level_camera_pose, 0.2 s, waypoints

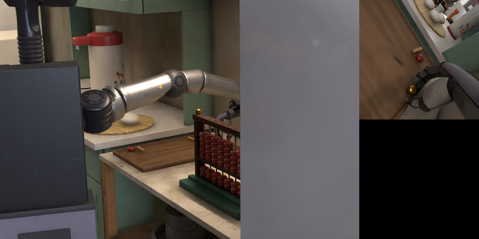R 138 600 2017, 0 100 0, -69 0 73, 25, tips 12 20 105, 20 58 105, 6 58 105, -8 34 56. Base. Camera 628, -1 25 97, 100 3 0
R534650754500600500431500573025t500500500i500500500m500500500r500500500 B500500500

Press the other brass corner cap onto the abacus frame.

R534652754500600500431500573025t500499500r500500501
